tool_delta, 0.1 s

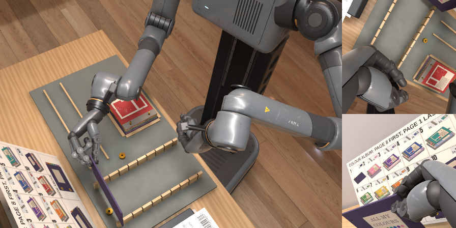R -148 919 465, 37 34 -87, -91 -6 -41, 0, tips 16 40 123, 24 55 125, 6 54 124, -13 42 57. L 86 834 536, -30 36 88, 6 -92 39, 5, tips 17 -36 124, 24 -58 124, 6 -58 124, -14 -58 121. Camera 1091, 5 83 56, 100 -6 0

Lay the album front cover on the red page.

R492506464500500500500t506534482i498481491m500485492r500499500 L500500500t501499500i500501500m500500500r500500500
